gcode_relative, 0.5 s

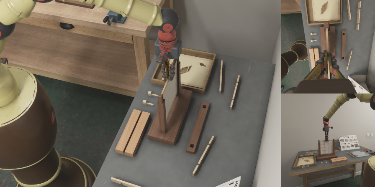R 733 -2 275, 0 0 -100, 93 -37 0, 5. Camera 690 -983 1355, -5 64 -77, 100 -3 -9

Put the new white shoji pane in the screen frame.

G91 G1 X-0.1 Y-0.2 Z-24.9 A0.0 B0.0 C0.0 S18.8
